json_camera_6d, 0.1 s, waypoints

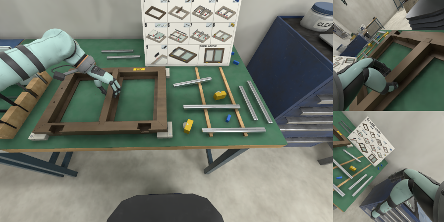R 409 -112 178, -1 56 83, -3 -83 56, 81, tips 13 -10 103, 18 89 104, 3 89 105. L -219 -68 527, -1 62 78, -100 -7 4, 18, tips 16 -23 104, 19 -54 105, 5 -54 105. Base. Camera 431, 1 -56 -83
{"right": {"position": [0.409, -0.112, 0.178], "rotation": [-1.000, 0.018, -0.020, -0.026, -0.826, 0.563], "gripper": 0.081, "thumb": [0.013, -0.010, 0.103], "index": [0.018, 0.089, 0.104], "middle": [0.003, 0.089, 0.105]}, "left": {"position": [-0.219, -0.068, 0.527], "rotation": [-0.081, 0.780, -0.620, -0.997, -0.072, 0.040], "gripper": 0.018, "thumb": [0.016, -0.023, 0.104], "index": [0.019, -0.054, 0.105], "middle": [0.005, -0.054, 0.105]}, "base": [0.000, 0.000, 0.000]}

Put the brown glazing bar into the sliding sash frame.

{"right": {"position": [0.409, -0.112, 0.178], "rotation": [-1.000, 0.017, -0.020, -0.026, -0.827, 0.562], "gripper": 0.081, "thumb": [0.013, -0.010, 0.103], "index": [0.018, 0.089, 0.104], "middle": [0.003, 0.089, 0.105]}, "left": {"position": [-0.219, -0.068, 0.527], "rotation": [-0.084, 0.776, -0.625, -0.996, -0.068, 0.049], "gripper": 0.003, "thumb": [0.017, -0.044, 0.097], "index": [0.016, -0.037, 0.099], "middle": [0.004, -0.045, 0.101]}, "base": [-0.001, 0.001, 0.000]}
